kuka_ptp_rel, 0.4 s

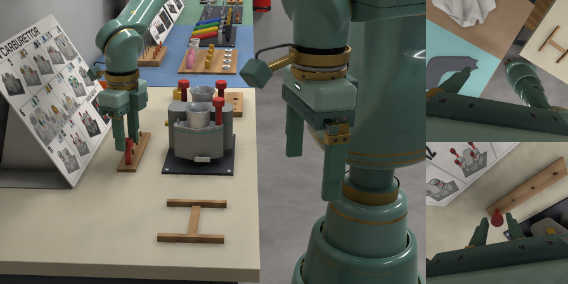R joints 93 12 -115 70 -104 77 -107, 531 -75 62, 0 0 -100, -62 -79 0, 38. L joints 12 102 -10 122 128 -97 60, 335 430 222, 0 0 -100, 0 -100 0, 110. Torso joints 380. Base. Camera 590 1008 529, -20 -89 -40, -98 22 -1

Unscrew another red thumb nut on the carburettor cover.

R: PTP_REL {A1 3.29, A2 1.18, A3 0.69, A4 2.86, A5 0.61, A6 2.58, A7 3.71}
L: PTP_REL {A1 0.06, A2 0.01, A3 -0.08, A4 0.00, A5 -0.01, A6 0.03, A7 -0.03}
